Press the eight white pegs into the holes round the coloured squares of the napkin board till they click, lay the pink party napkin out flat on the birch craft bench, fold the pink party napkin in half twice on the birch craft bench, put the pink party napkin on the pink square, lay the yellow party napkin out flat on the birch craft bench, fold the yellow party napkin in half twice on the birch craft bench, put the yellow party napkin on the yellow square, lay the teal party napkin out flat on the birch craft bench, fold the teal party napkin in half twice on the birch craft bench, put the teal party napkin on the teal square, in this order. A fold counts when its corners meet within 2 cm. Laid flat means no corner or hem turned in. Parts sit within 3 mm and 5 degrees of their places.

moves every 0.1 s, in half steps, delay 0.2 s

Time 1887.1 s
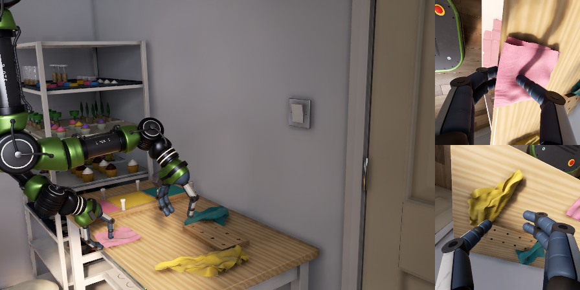C512 R470610542507600505412503548053t500465646i512534647m488534647e378553500 L403649583531591526570460558027t500523646i512480647m488479647e311553590

L493502496505500493500
L493502496505500493500t500492497i500505498m500505498
L493502495507500493500t500495499i500503499m500504499
L493502495507500493500t500496499
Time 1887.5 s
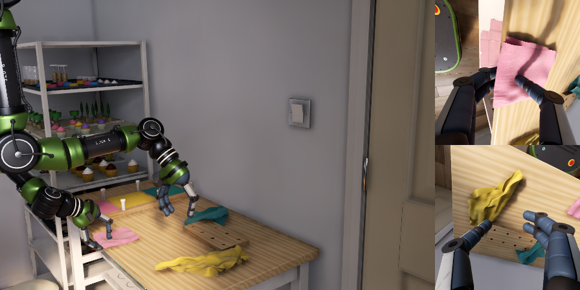C512 R470610542507600505412503548053t500465646i512534647m488534647e378553500 L402649583534590528569455557021t500520645i512483646m488482647e311553590

L493502495505500493500
L493502496505500493500t500496499i500502499m500502499
L495502497505500495500t500495499m500502499
L496502497503500496500t500494498i500503499m500503499
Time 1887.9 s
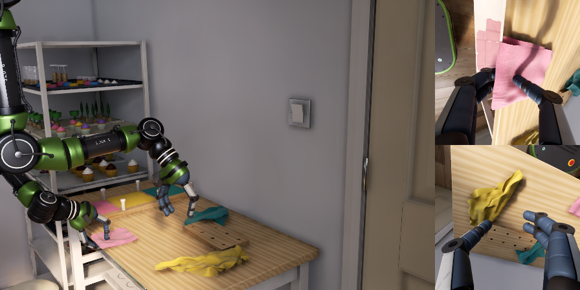C512 R470610542507600505412503548053t500465646i512534647m488534647e378553500 L401649582538587532567450555015t500518644i512486645m488485646e312553589

Lt500494498m500503499
Lt500494498i500503499m500503499
Lt500493498i500504499m500503499
L496502499500500500500t500493498i500504499m500504499
